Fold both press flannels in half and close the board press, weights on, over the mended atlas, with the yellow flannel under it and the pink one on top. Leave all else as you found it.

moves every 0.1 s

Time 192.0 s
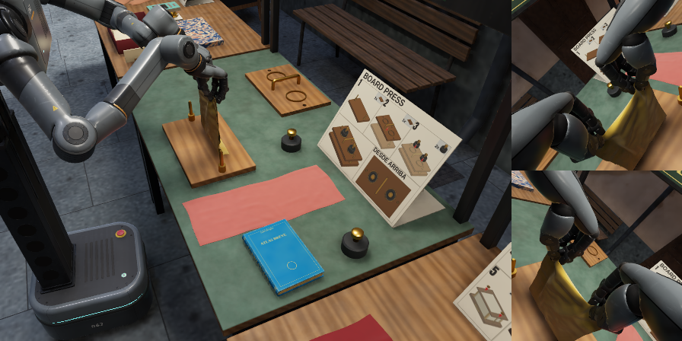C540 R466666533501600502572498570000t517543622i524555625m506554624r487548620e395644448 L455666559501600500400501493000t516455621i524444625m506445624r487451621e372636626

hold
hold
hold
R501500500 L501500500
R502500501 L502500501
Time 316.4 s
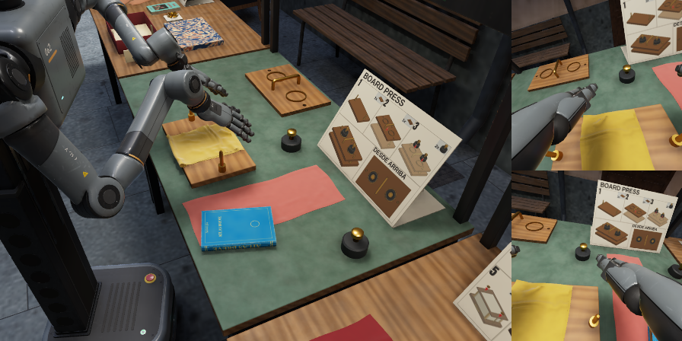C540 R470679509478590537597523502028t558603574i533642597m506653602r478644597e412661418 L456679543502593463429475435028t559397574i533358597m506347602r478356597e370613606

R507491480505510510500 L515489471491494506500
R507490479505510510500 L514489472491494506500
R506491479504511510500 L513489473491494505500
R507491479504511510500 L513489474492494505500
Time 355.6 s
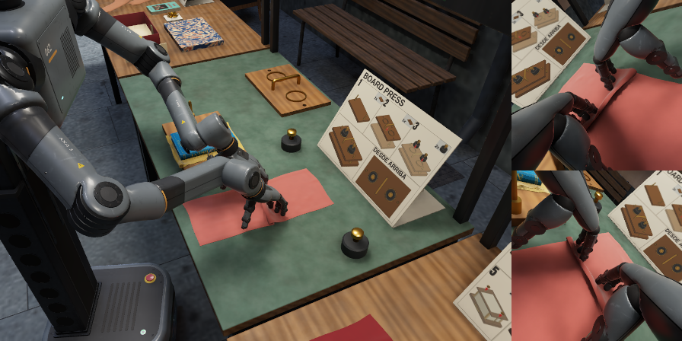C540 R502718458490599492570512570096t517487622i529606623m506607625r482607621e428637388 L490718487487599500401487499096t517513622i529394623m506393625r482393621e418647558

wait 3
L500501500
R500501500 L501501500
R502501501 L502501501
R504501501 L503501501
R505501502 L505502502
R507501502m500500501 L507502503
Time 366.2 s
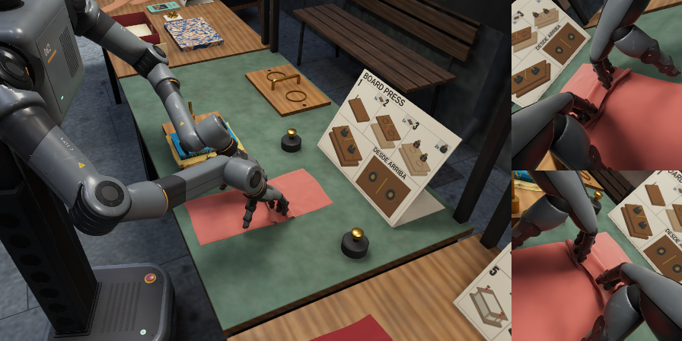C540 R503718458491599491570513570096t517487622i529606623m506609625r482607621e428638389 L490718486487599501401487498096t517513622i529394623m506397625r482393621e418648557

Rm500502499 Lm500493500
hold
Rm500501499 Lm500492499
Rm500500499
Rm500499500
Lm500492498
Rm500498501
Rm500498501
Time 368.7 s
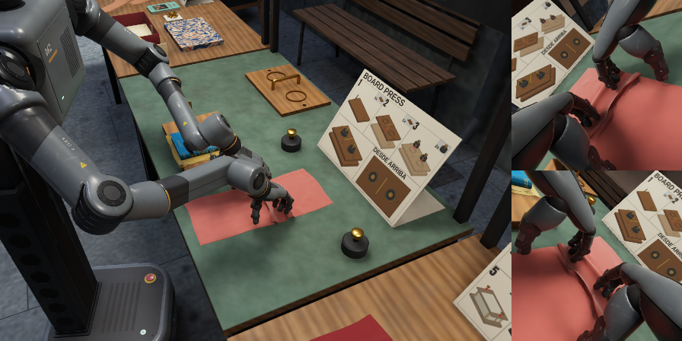C540 R507717460494600496570507571071t517504624i528592625m506590625r483593621e429638390 L494717488493600500400493499069t517496624i527410625m506411625r483409621e417648558

R504502502503500497500t500511500i499490500m500488500r501488500 L505501502500500495500t500497500i500502500m500505500r500503500
R505502501503500496500t500510500i499489500m500489500r501488500 L505502502500500495500t500492499i499509499m500512500r501510500
R504503501503500496500t500509500i499489500m500495500r501490500 L504504502500500496500t500491500i499510500m500512500r501512500
R502504501t500502500i500495500m500495500r500495500 L502504501500500497500t500490500i499510500m500512500r501512500
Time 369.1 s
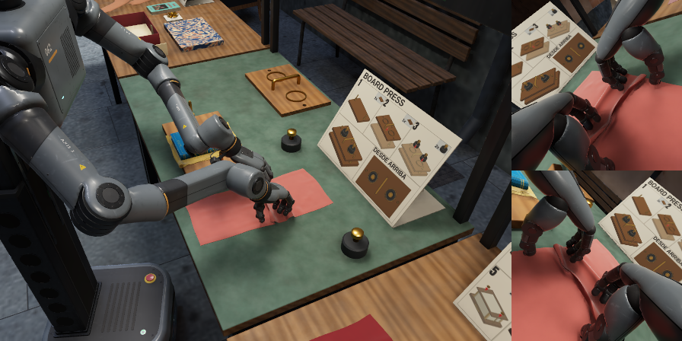C540 R509718460499600500570500571045t517516624i526579625m506576625r485578621e427640390 L497718489499600500400499499059t517491624i527414625m506417625r484415621e417649558

R501504500501500499500t500502500i500496500r500496500 L501504501500500498500t500490500i499512500m500505500r501506500
R500503500t500500499i500498500m500499500 Li500505500m500505500r500505500
Rt500508499i499493499m500498500 L500501500t500498500i499506500r500504500
Rt499500500i500499500m500499500 Lt500500499m500501500r500504500
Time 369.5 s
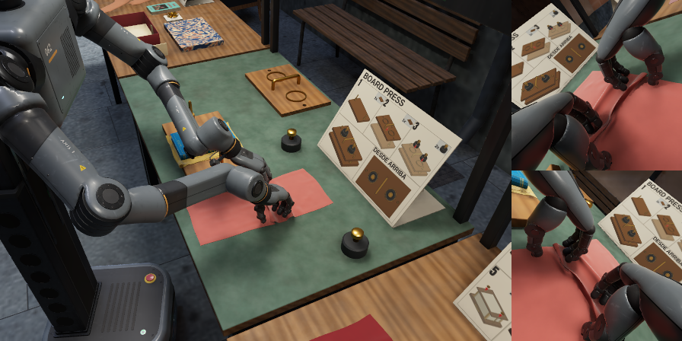C540 R509719461501600502570498571038t517519624i526573625m506573625r485573621e427641390 L497719489502600500400502499039t517481624i526425625m506426625r485424621e416649557

Rt499501500i500501500m500499500 L500500500t500492498i499507499m500503499r501507500
Rt500499500 Lt500499500i500501500m500501500r500501500
Lt500498500i500503500m500502500r500503500
R500501500 Lt500502501i500498500m500499500r500497500
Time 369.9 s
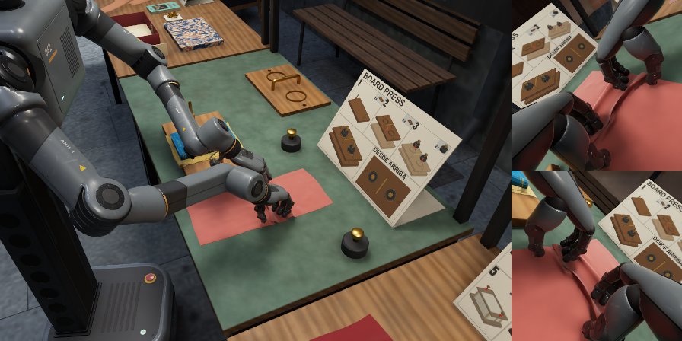C540 R509719461501600502570498571035t517521623i526573625m506572625r485573621e427641390 L497719489502600500400502499033t517478623i526429625m506428624r485429621e416649557

R500503500501500500500 L500502500500500499500m500499500
R500504500501500499500 L500503500500500498500t500501500
R499504500 L499504500500500498500
hold
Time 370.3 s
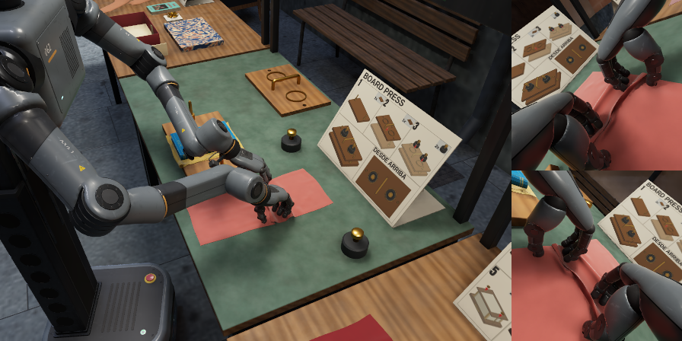C540 R509720461502600503570497571035t517521623i526573625m506572625r485573621e427641391 L498720489504600500400504499035t517479623i526428625m506427624r485427621e415650557

R500504500
Rt500498501i500501500m500502500r500501500 Lt500504500i500497500m500497500r500498500
Lt500505501
R500503500t500498501m500501500 Lm500498500r500498500
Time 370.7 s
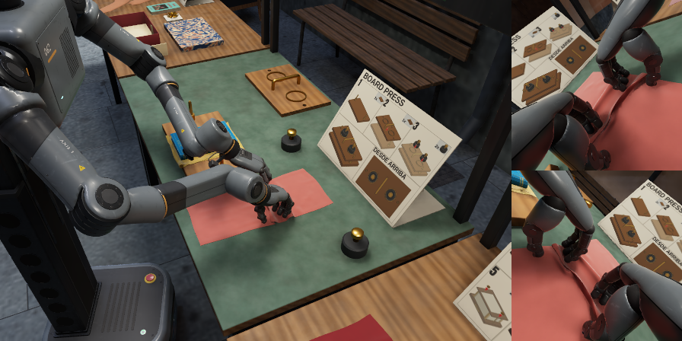C540 R510720461502600503570497571036t517521623i526573625m506573625r485573621e427641391 L497720489504600500400504499036t517479623i526426625m506426624r485426621e415650557

Lt500505501
Rt500497500i500501500m500501500r500501500 Lt500508501i500498500m500498500r500497500
Lt501509500i500498500
R499503499t500497500r500501500 Lt501510500i500498500m500498500
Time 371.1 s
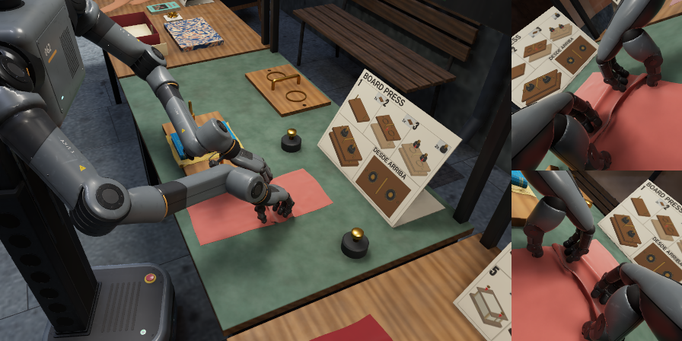C540 R510719461502600503570497571038t517520624i526574625m506575625r485574621e427641391 L498719489504600500400504499040t517480623i526424625m506423625r485423621e416650557

Rt500497500 L499503501t501510500
Rt500496501i500501500m500501500r500502500 Lt500511500i500498500m500498500r500498500
Rt500495501 Lt500512500i500497500m500497500r500497500
Rr500501500
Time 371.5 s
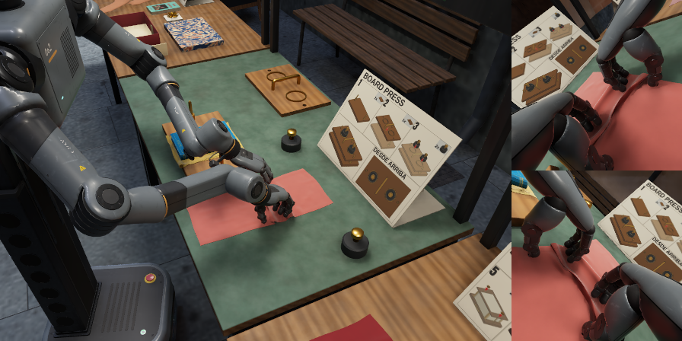C540 R510719461502600503570497571040t517519624i526575625m506576625r485576621e427641391 L498720489504600500400504499050t518487623i526421625m506421625r485421621e416650557

R500503499t500495500 L499503500t499509500
Rt500493500i500502500m500501500r500501500 Lt499510500i500497500m500497500r500497500
R499503499
Ri500501500 L498504501
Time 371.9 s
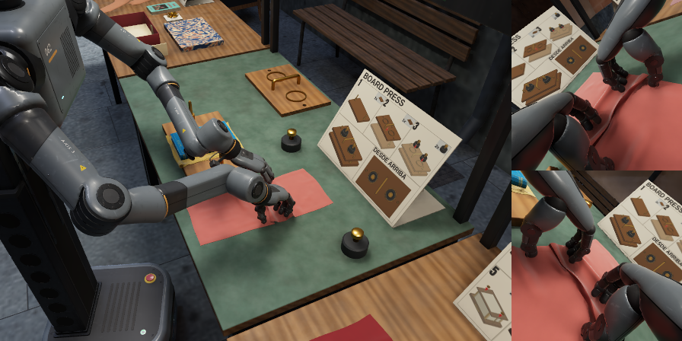C540 R510720461502600503570497571042t517518624i526577625m506577625r485577621e427641391 L498719489504600500400504499056t517490623i527418625m506418625r484418621e416650557

Rt499494500
Rt499493500i500501500m500501500r500501500 L498503501t499511500i500497500m500497500r500497500
R499503499t499493500
R499504499t499493500r500501500
Rt499493500
Lt499504500i500501500r500501500
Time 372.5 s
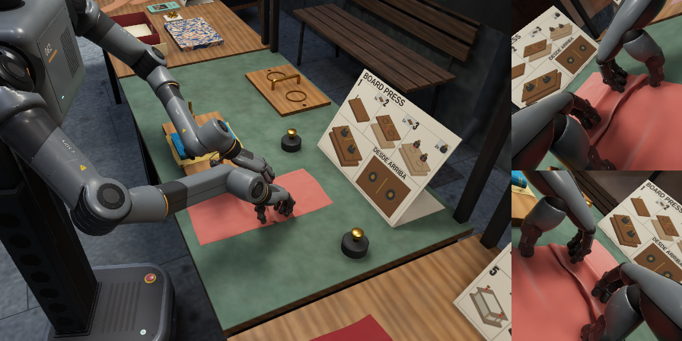C540 R510720461502600503570497571045t517516623i526578625m506577625r485578621e427641391 L498719489504600499400504499064t517495624i527415625m506415624r484415621e416650557

Lt500495500i500504500m500502500r501506500
Lt500488500i499507500m500504500
R499503498 Lt501482499i499509500m500505500
R499503498 Lt501485499m500504500r500503500
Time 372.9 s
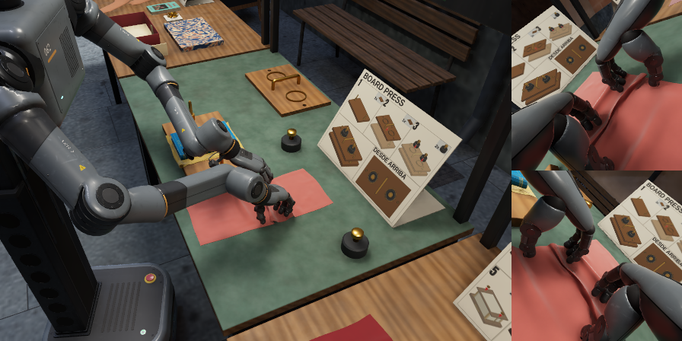C540 R510720461502600503570497571047t517514623i526578625m506577625r485578621e427641391 L497719489503600499400503499050t517488624i526423625m506419625r485421621e416650557

Lt501489499m500504500r500505500
Lt500506500i501491500m500496500r499494500
Lt500509500
Rt499496501 Lt500510500
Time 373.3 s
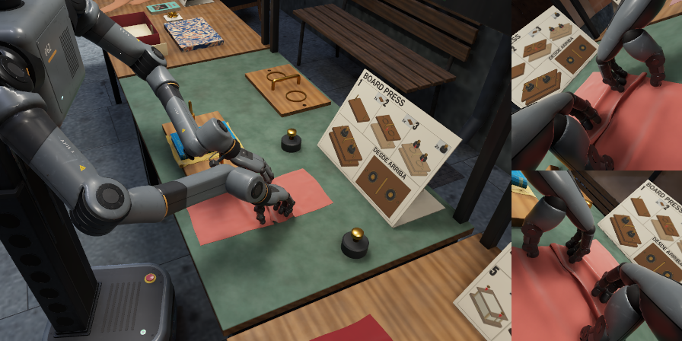C540 R510720461502600503570497571047t517514623i526578625m506577625r485578621e427641391 L498719489504600500400504499053t517487624i527418625m506417625r484418621e416650557

Rt499497501 Lt499509500
Lt499509500m500499500
Rt499498500
Lt499508499
Rt499499500 Lt499508499
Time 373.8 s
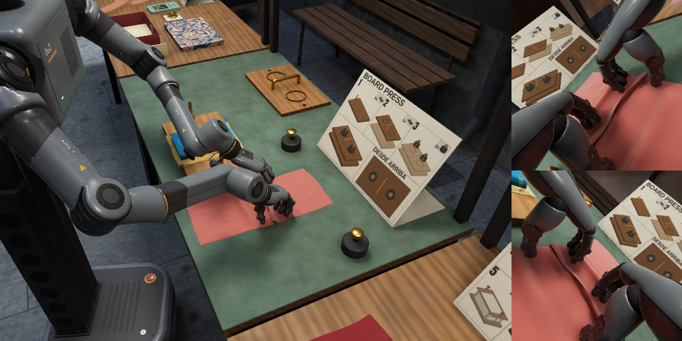C540 R510719461502600503571497571047t517514624i526578625m506577625r485578621e427641391 L498719489504600500400504499060t517491623i527415625m506415625r484415621e416650557

L498504501501500501500
Rt499499500 L499504501501500502500
hold
Rt499499499 Lt499507500
Rt499500499
Lt499507500i500498500m500498500r500498500
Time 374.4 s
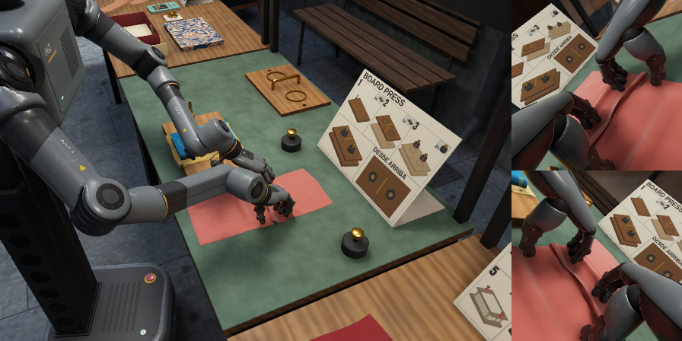C540 R510720461502600503571497571047t517514623i526578625m506577625r485578621e427641391 L498720489502600500400502499062t517493623i527415625m506415624r484415621e416649557

Lt499507500
L499504501
L500504502t499509500i500498500m500497500r500498500
Rt498501501 L500504502m500498500
L500504503t499510499i500497500m500497500r500497500
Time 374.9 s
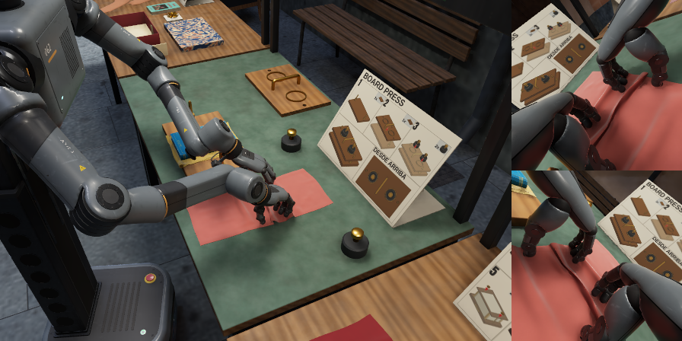C540 R510720461502600503571497571047t517514623i526578625m506578625r485578621e427641391 L499720489502600500400502499066t517495624i527413625m506412624r484412621e416649556

L500504503t499510498i500497500m500497500r500497500
L501504503t499511498i500496500m500496500r500496500
L501504503t499509498
Rt499501500 L502504503t499508499i500497500m500494500r500497500
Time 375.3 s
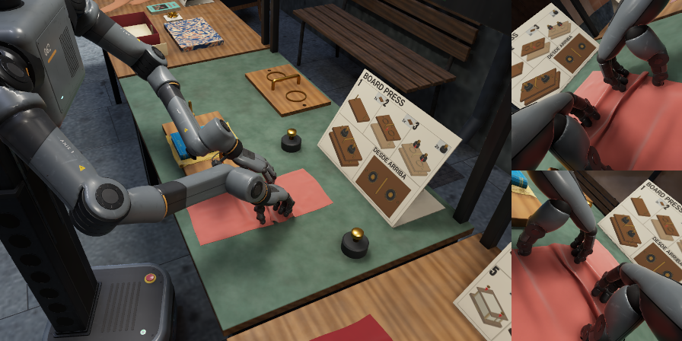C540 R510719461502600503571497571046t517515624i526578625m506578625r485578621e427641391 L499720490502600500400502499079t516505623i528409625m506411624r483409621e416649557

Lt499504500
L502503503t500501500m500493501
Lt500499500m500494501
Lt500497501i500501500m500500501r500502500
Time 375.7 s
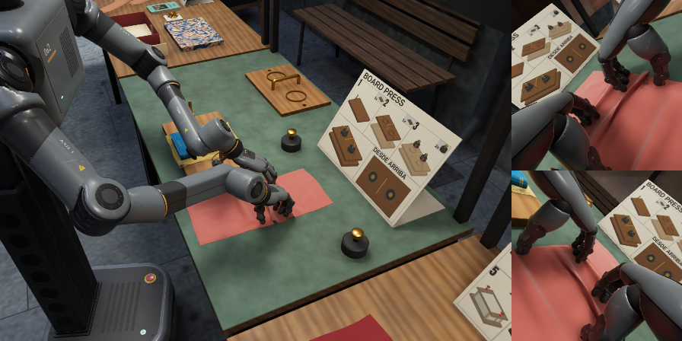C540 R510719461502600503571497571046t517515624i526578625m506578625r485578621e427641391 L499720490503600500400503499083t517507622i528407625m506407624r483407621e416649557

Lt500490502i500504500m500503500r501507500
Rt499501499 Lt500486502i500506500m500504500
hold
R501503499501500500500 Lt500490501m500504500
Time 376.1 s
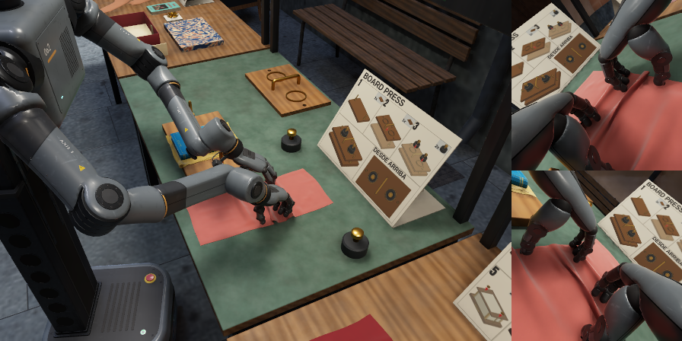C540 R509720461502600503571497571046t517515623i526578625m506578625r485578621e427641391 L499720490502600500400502499074t516501624i527412625m506409624r484414621e417649557

R501503499502500499500 L501503502501499498500t500493501r500502500
R501503499502500498500 L501502502501499496500t500495500r500502500
Li500499500r500502500
L502503502500500499500t501496500r500502500
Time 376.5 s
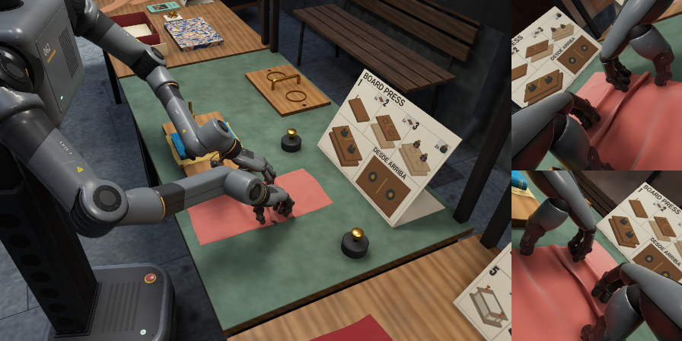C540 R510719461503600505571494571046t517515623i526578625m506578625r485578621e426642390 L499719490505600501400505498072t516501623i527412625m506412624r484416621e416650557

R501503500 L502504502m500501500r500502500
Rt500501501i500499500m500499500r500497500 L502503502
Rt500505500i500497499m500498499r501494500 Lm500499500r500498500
Rt500501501i500498500m500498500r500499500 L501503502t500493500m500499500r500495500
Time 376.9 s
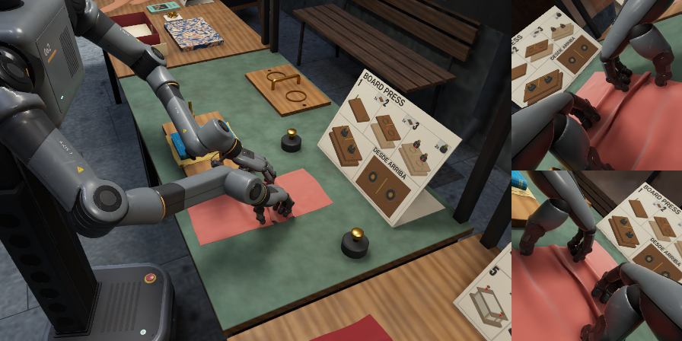C540 R510719461503600505571495571044t517515623i526576624m506576624r485574621e426642390 L499719490505600501400505498073t517502623i527412625m506412624r484416621e416650557

R501503499t500504500i500498500m500499500r500497500 Lt500492501i500503500m500502500r500499500
Rt501512498i500494499m500497499r500497500 Lt500484501i499508500m500505500r500503500
Rt500503500i500499500m500499500r500501500 Lt501477501i499512500m500507500r500505500
Rt500507499i500497499m500498499r500496500 Lt501469499i499514499m500508499r500504500
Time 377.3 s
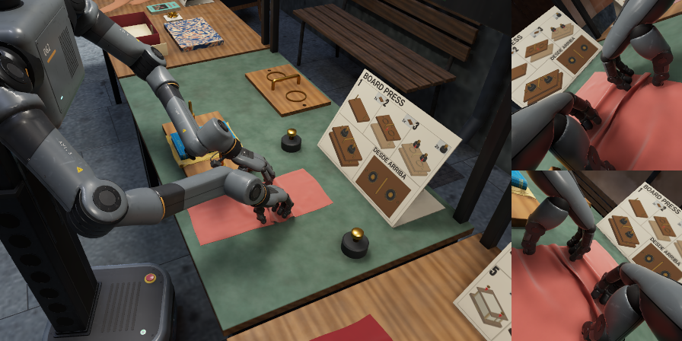C540 R509719461503600505571494571037t517520623i526573624m506574624r485573621e426642390 L499719490505600500400505498058t516494624i526421625m506418624r484418621e416650557

Rt501513498i500494499m500496499r500496500 L502503503t502470497i499512499m500508499r500505500
Rt501521496i499489498m500493499 Lt501501499i500501500m500501500r500502500
Rt502526493i499487497m500492498r500497500 L502502502t500511500i501490501m500496501r500498500
Rt501518495i499490498m500493499r500496500 L501501502t500517501
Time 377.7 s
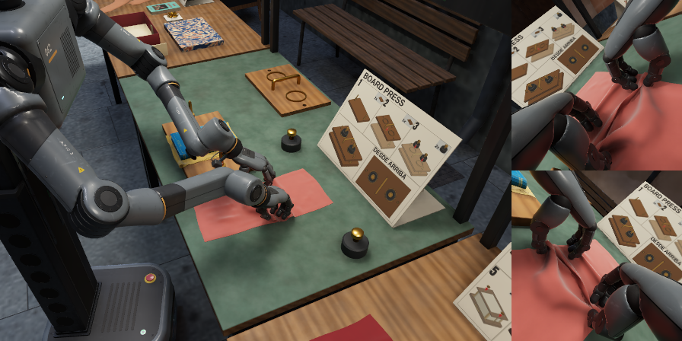C540 R510720461503600505571495571006t518541619i525561622m506567622r486568621e426642390 L500719491505600501400505498046t517483623i526422625m506419624r484419621e416650557

Rt500504499i500496500m500495500r500495500 Lt499514500
R499500500t499493503i500501501m500498501r501494500 Lt499512500
R499501500t499491504i500502502r500495500 Lt499510500
R500502500t499492503m500499501r500496500
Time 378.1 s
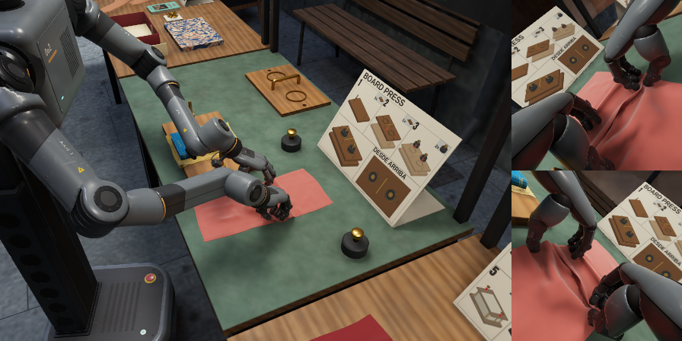C540 R510720461503600505571494571008t518538621i525560623m506564623r486561621e426642390 L500719491505600501400505498059t517493624i527418625m506418625r484418621e416649558

R500503500t499494502i500502501r500497500 L499503500
Rt499494502i500502501r500497500
Rt499494502 Lt500495500i500502500m500502500r501506500
Rt499493502 Lt501489500i500505500m500503500
Rm500500501 Lt501485499i499507499m500504499
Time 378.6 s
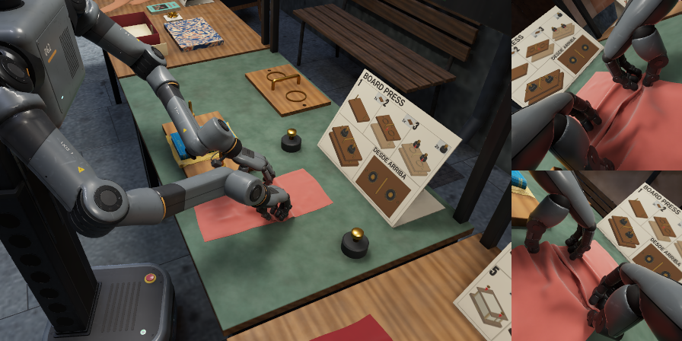C540 R510720461504600505570494571008t517537621i525561624m506563624r486558621e426642391 L499719491505600501400505498055t516491624i527420625m506419625r485422621e416649557

Ri500502501 Lt502479498i499510499m500506499r500503500
R500503499t499491502i500504501m500503501r500504500 Lt502478497i499510498m500507499r500504500
Rt499489502i501507500m500506500r499509500 L501502501t500503500i500495500m500498500r500496500
Rt499489502i501508500m500507500r499509500 L501501501t500512501m500496501
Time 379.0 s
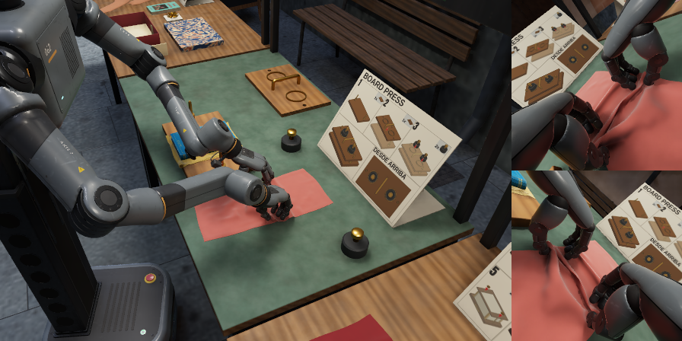C540 R510720461504600505570494571016t517534622i525565624m506566624r486564621e426642391 L499720491505600501400505498035t517476622i526426624m506424624r485423621e415650558

R500501500500500500500t499488502i501507500m500506500r499508500 L501500500500500500500t499516502m500495501
R500501499t499487502i500503500m500503500 L499501499t499514501
Rt500487502m500501500 Lt499511500
Rt500489501r500501500 Lt500509500
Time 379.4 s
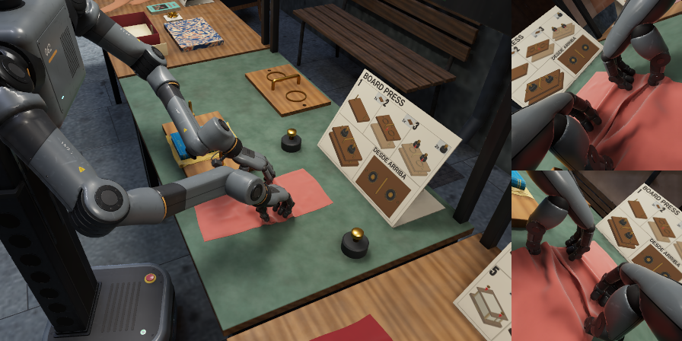C540 R511719461504600505570493571028t517526623i526570624m506570624r485570621e426642391 L500719491505600501400505498052t516488623i527420624m506420625r484420621e416649558

Rt499490501
Rt499491501
Lt500503500
hold
Rt499493501 Lt500502500
Rt499494501 Lt500501500
hold
Rt500501500i500498500m500498500r500498500 Lt500500501
R499503498499500501500t500504499m500499500r500495500
